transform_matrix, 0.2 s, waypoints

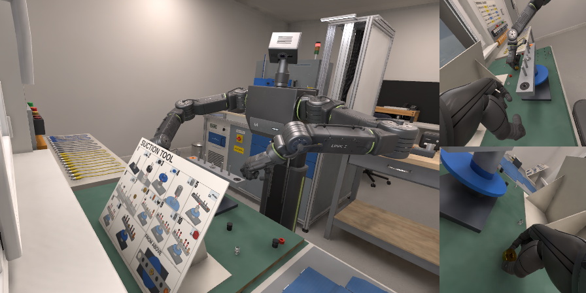R 567 -122 833, 0 0 -100, 32 95 0, 11, tips 13 23 104, 14 57 105, 5 36 56, -8 34 50, -18 34 45. L 441 212 982, -21 -15 -96, -57 82 0, 17, tips 14 -19 90, 14 -60 92, 5 -37 62, -8 -34 55, -18 -33 50. Base. Camera 992 625 1273, -66 -70 -27, -74 66 8
right matrix: -0.949 0.315 0.001 0.567 0.315 0.949 0.000 -0.122 -0.001 0.000 -1.000 0.833; gripper: 0.011; thumb: 0.013 0.023 0.104; index: 0.014 0.057 0.105; middle: 0.005 0.036 0.056; ring: -0.008 0.034 0.050; little: -0.018 0.034 0.045
left matrix: -0.790 -0.574 -0.213 0.441 -0.553 0.819 -0.155 0.212 0.263 -0.004 -0.965 0.982; gripper: 0.017; thumb: 0.014 -0.019 0.090; index: 0.014 -0.060 0.092; middle: 0.005 -0.037 0.062; ring: -0.008 -0.034 0.055; little: -0.018 -0.033 0.050
base: 0.000 0.000 0.000

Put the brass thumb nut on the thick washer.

right matrix: -0.949 0.315 0.000 0.566 0.315 0.949 0.000 -0.121 0.000 0.000 -1.000 0.850; gripper: 0.000; thumb: 0.014 0.035 0.101; index: 0.015 0.045 0.102; middle: 0.005 0.036 0.055; ring: -0.008 0.034 0.049; little: -0.018 0.033 0.044
left matrix: -0.790 -0.574 -0.213 0.440 -0.553 0.819 -0.155 0.211 0.263 -0.005 -0.965 0.982; thumb: 0.013 -0.019 0.091
